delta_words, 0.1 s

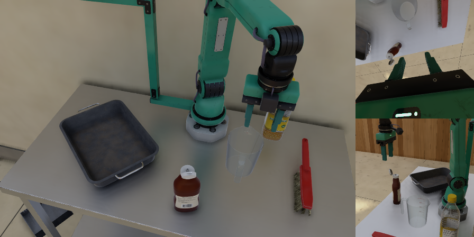R 201 495 491, 0 100 0, 97 0 -26, 52. Camera 872, 0 70 72, 100 0 0

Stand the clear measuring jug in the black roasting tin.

R left 3 down 68 away 19 cw 1
